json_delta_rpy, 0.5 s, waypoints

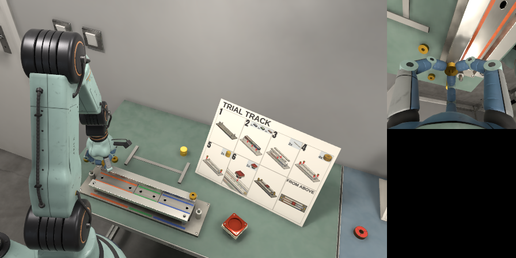R 324 115 68, 0 0 -100, -99 17 0, 19, tips 0 -19 132, 15 8 132, -15 8 132. Base. Camera -270 -376 1011, 67 20 -71, 34 -94 6

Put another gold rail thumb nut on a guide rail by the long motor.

{"arm": {"position": {"x": -0.7, "y": -1.1, "z": -3.2}, "grip": 0.03, "thumb": {"thumb_x": 0.0, "thumb_y": 3.7, "thumb_z": -1.7}, "index": {"index_x": -5.5, "index_y": -2.5, "index_z": -3.4}, "middle": {"middle_x": 5.3, "middle_y": -2.5, "middle_z": -3.2}}}
